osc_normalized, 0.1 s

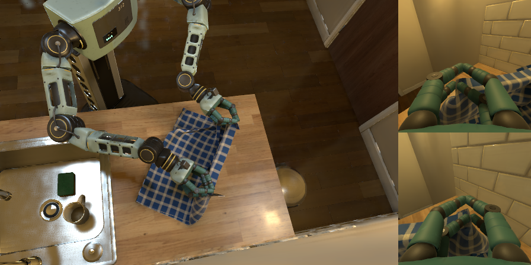R 762 -309 1111, 98 8 -19, 8 -100 0, 0, tips 19 -2 131, 19 6 133, -19 17 128, -19 3 128. L 699 -58 1110, 99 -6 -13, -6 -100 0, 0, tips 19 2 131, 19 -7 132, -19 -22 129, -19 -7 126. Camera 764 -554 2048, -13 38 -92, 82 56 11

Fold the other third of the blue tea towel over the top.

[-0.098, -0.025, -0.029, 0.004, -0.003, 0.003, 1.00, 0.000, 0.000, 0.000, 0.000, 0.000, 0.000, 0.000, 0.000, 0.000, 0.000, 0.000, 0.000, -0.101, -0.026, -0.031, 0.001, -0.014, 0.034, 1.00, 0.000, 0.000, 0.000, 0.000, 0.000, 0.000, 0.000, 0.000, 0.000, 0.000, 0.000, 0.000]
